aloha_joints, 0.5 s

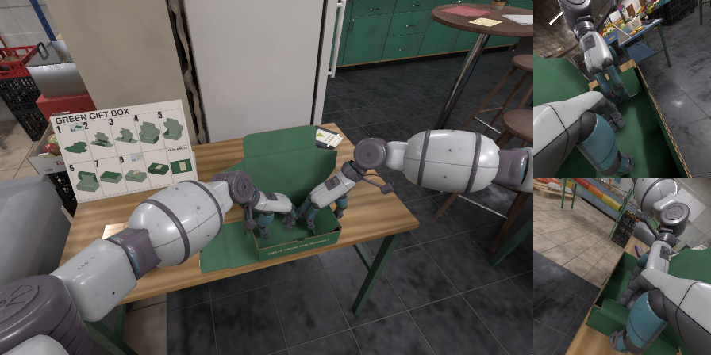R joints 84 41 -84 86 101 -52 -54, 708 -99 831, 0 0 -100, 7 100 0, 56, tips 22 20 153, 30 96 155, 6 96 154. L joints 85 35 -88 81 98 -44 -44, 738 38 804, 0 -2 -100, -22 98 -2, 56, tips 21 -20 154, 30 -96 155, 6 -96 154. Torso joints 509. Base. Camera 243 205 1505, 71 -20 -68, -28 -96 -1
[1.478, 0.604, -1.543, 1.406, 1.717, -0.760, -0.761, 0.47, 0.021, -0.020, 0.154, 0.030, -0.096, 0.155, 0.006, -0.096, 0.154, 1.460, 0.715, -1.470, 1.493, 1.769, -0.907, -0.935, 0.47, 0.022, 0.020, 0.153, 0.030, 0.096, 0.155, 0.006, 0.096, 0.154, 0.509, 0.000, 0.000, 0.000]

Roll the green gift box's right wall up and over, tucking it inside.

[1.451, 0.589, -1.536, 1.374, 1.715, -0.748, -0.790, 0.46, 0.021, -0.020, 0.154, 0.030, -0.096, 0.155, 0.006, -0.096, 0.155, 1.462, 0.710, -1.468, 1.483, 1.773, -0.911, -0.939, 0.45, 0.022, 0.022, 0.152, 0.030, 0.096, 0.155, 0.006, 0.096, 0.154, 0.508, 0.000, 0.000, 0.000]
